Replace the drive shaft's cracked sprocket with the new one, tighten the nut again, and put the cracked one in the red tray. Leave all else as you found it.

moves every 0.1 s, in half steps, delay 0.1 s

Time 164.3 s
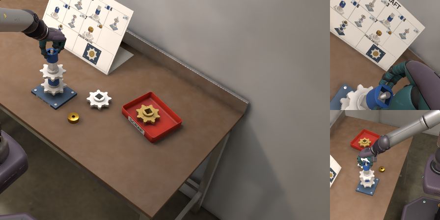C547 R434776565500600501559499581037t515519624i524570625m506571625r490543556l478542551e401674470

R500518497
R500520497
R500520497
R501520498
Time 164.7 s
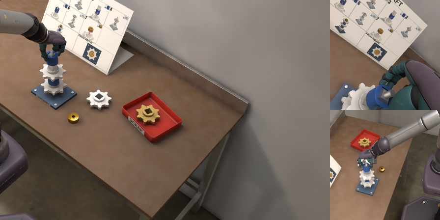C547 R434780565500600501559499581037t515519624i524570625m506571625r490543556l478542551e400675473

R500518500
R500518497
R501520496
R501518496
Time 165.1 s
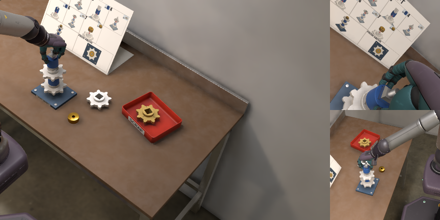C547 R434783565500600501559499581037t515519624i524570625m506571625r490543556l478542551e399675475

R502514497
R501510498
R501508498
R501508498
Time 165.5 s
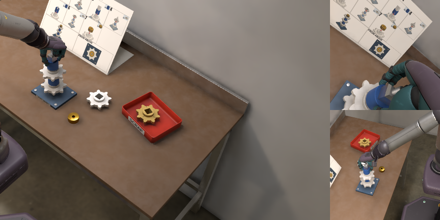C547 R434786565500600501559499581037t515519624i524570625m506571625r490543556l478542551e399676477

R500506497
R500504497
Ri497488497m501489496
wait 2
Rt501512498i500494499m500494498
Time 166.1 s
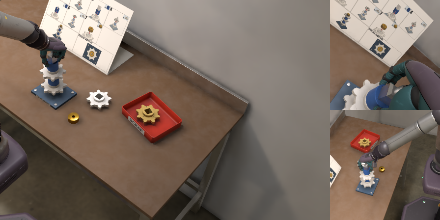C547 R434786565500600501559499581038t515519624i523571625m507571625r490543556l478542551e398676478

Rt500501500i501500500m499500500
Rt500498500i501502500m499502500
Rt500496500i500504500m500504500
Rt500491500i500512500m500511500r500499502l500499501
Rt500491500i500512500m500511500r500497503l500498505
Rt500495500i500508500m500507500r500498506l500499504
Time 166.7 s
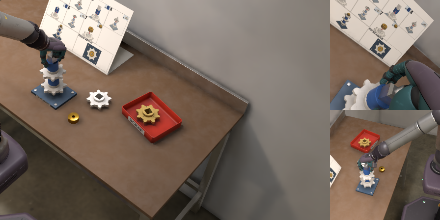C547 R434787565500600501559499581056t515511625i524582626m506582625r490542558l478540552e398676478

Rt500499500i500502500r500499504l501498504
Rt500501500l501499504
Rr500500502l501499504
Rr500500502
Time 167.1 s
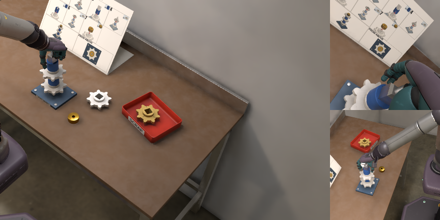C547 R434787565500600501559499581059t515510624i524584626m506584625r490541562l479539557e398676478

Rr500500502
Rr500500502
Rr500500502
Rr500500502
R501492496
R501482496
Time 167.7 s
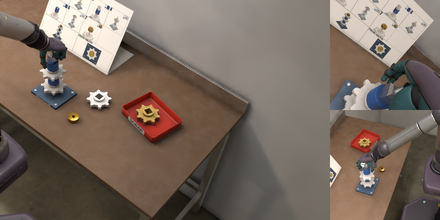C547 R434786565500600501559499581059t515510624i524584626m506584625r490540566l479539559e398676478

R501470496
R501462496t500499500i500501500m500501500
R502452494
R505442494t500498500i500502500m500502500
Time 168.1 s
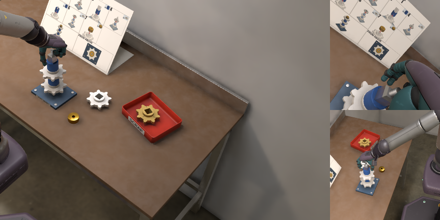C547 R434780565500600501559499581060t515509624i524584626m506584625r490540566l479539559e400675474

R505434494
R505428494t500498500i500502500m500502500
R512426491500498500500m500502500
R524432491500496500500t500496500i500504500m500504500
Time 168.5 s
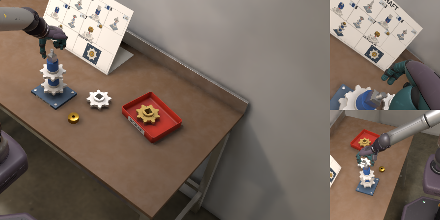C547 R436768564500600501558499581064t515507624i524586626m506587625r490540566l479539559e402673466

R548456489500490500500
R572484487499484502500t500494500i500505500m500505500
R589504485500482500500
R598514484500480500500t500494500i500505500m500505500
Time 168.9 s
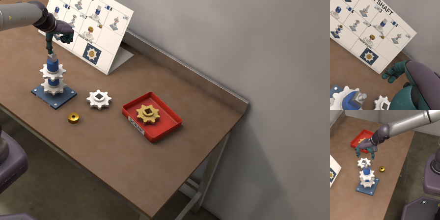C547 R447765562500600500551500586075t515502625i524592626m506592625r490540566l479539559e404673464

R601520479500480500500m500504500
R603520477500478500500t500495500i500505500m500505500
R601524476500478500500m500504500
R597528478501478498500t501496500i500504500m500504500
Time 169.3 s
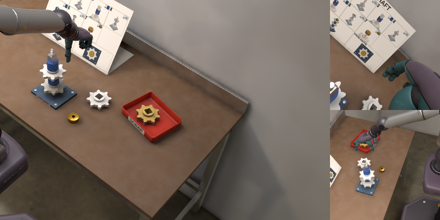C547 R462768559499600500542501591086t514496625i524597626m506597625r490540566l479539559e410674469

R584544486501480498500m500503500
R570562493501482498500t500497500i500503500m500503500
R553578500500482500500i500502500
R542588501500484500500t500498499i500503499m500503500
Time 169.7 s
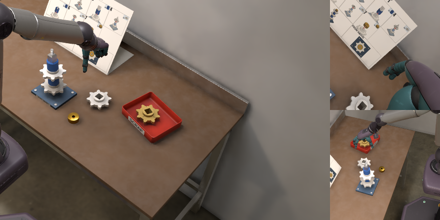C547 R474778558500600500532500595094t515492624i524601626m506600625r490540566l479539559e422677475

R535592504500484500500
R532594504503484500500t500498500m500502500
R525592504503488500500i500501500
R517590501
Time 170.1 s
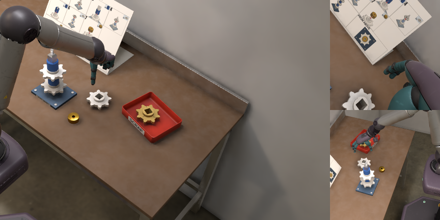C547 R480794559500600500523500597096t515490624i524603625m506603625r490540566l479539559e436683479

R506582499500496500500
R501576498
R498566496
R498558496
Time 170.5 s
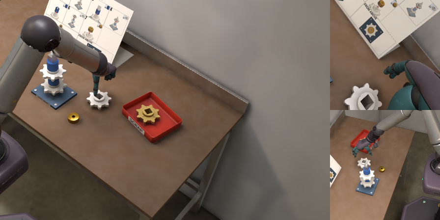C547 R481808559500600499521501598096t515490624i524603625m506603625r490540566l479539559e447690481

R499546494
R501538496
R500530497
R497526498
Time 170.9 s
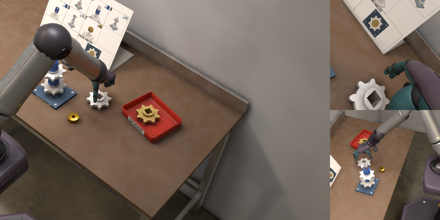C547 R481814559500600500521501598096t515490624i524603625m506603625r490540566l479539559e454694480

R496518499
R496514499
hold
hold
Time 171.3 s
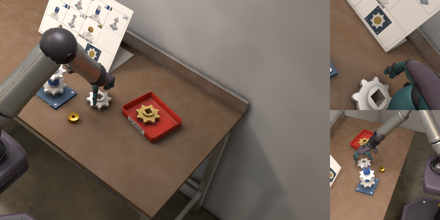C547 R480817559500600500521500598096t515490624i524603625m506603625r490540566l479539559e457696480

hold
hold
R501506498
R501514498t500501500i500499500m500499500
R504520498
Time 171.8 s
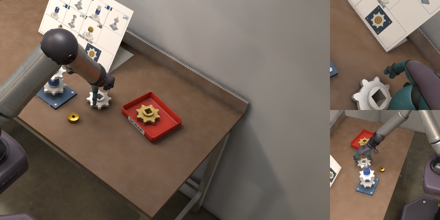C547 R480818559500600500521500598096t515491624i524603625m506603625r490540566l479539559e458697480

R504520498
R504522498
R503522500t500501500i500499500m500499500
R503522500
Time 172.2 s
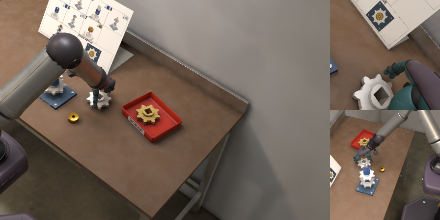C547 R481822559500600500521500598095t515492624i524602625m506602625r490540566l479539559e462700480

R502522497
hold
hold
hold
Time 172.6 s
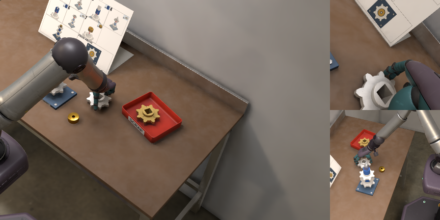C547 R482825559500600500521500598094t515493624i524601625m506601625r490540566l479539559e464703479

Rt500507500i500494500m500495500
hold
Rt500506500i500494500m500495500
Rt500506500i500494500m500495500
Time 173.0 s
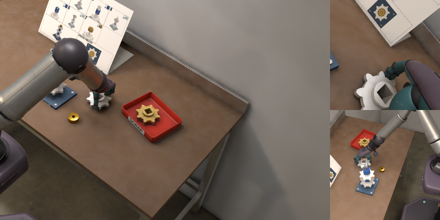C547 R482825559500600500521500598079t515500624i524592625m506596625r490540566l479539559e464703479

Rt500507500i500494500m500495500
Rt500502500i500499500m500501500
Rt500510501i500497501m500496500r500500499
Rt500518501i500494501m500492500r500500497l500501498
Rt501524500i499489501m500488500l501500497
Rt501522499r500500497l501500497
Rt501521499i500490500m499487499r500500497l501501498
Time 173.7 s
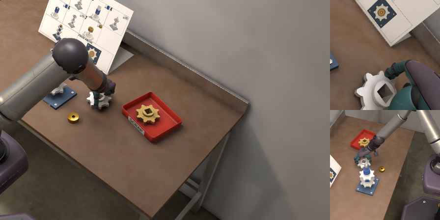C547 R482825559500600500521500598075t515504625i523591626m507596625r490540562l479539556e464703479

Rr500500497l500500498
Rr500500497l500500498
hold
Rm499488500r500501497l500501498
R501496498
R501488498
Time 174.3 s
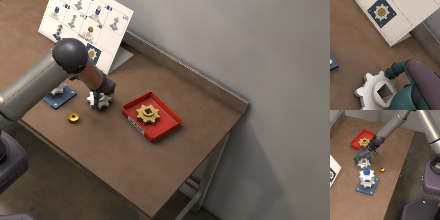C547 R482825559500600500521501598075t515503624i523590626m507596625r490541558l479540553e464703479

R501476498r499501498l500501498
R500466500
R498456499
R498448496
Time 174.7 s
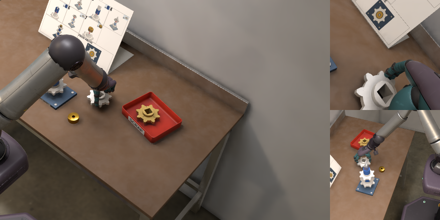C547 R482820559500600500521500598075t515503624i523590626m507596625r490542556l478541551e460699480

R498438496
R500428497
R500420500
R498414499
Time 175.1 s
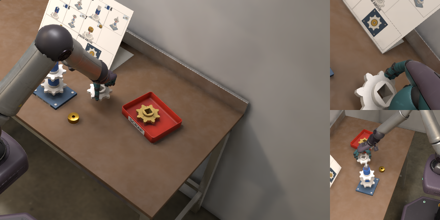C547 R482808559500600500521500598075t515503624i523590626m507596625r490542556l478541551e451692480

R493412500e422452501
R486410499
R478410499
R473410499
